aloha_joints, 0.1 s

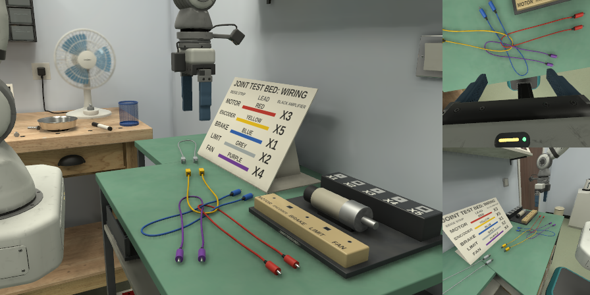R joints -8 4 124 0 51 8, 437 50 245, 0 0 -100, 0 -100 0, 110. Torso joints 543. Base. Camera 209 -700 372, 34 90 -26, 94 -35 1
[-0.133, 0.076, 2.167, 0.000, 0.898, 0.134, 1.00, 0.543, 0.000, 0.000, 0.000]

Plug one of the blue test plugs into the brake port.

[-0.132, 0.068, 2.174, 0.000, 0.897, 0.132, 1.00, 0.543, 0.018, -0.003, 0.079]
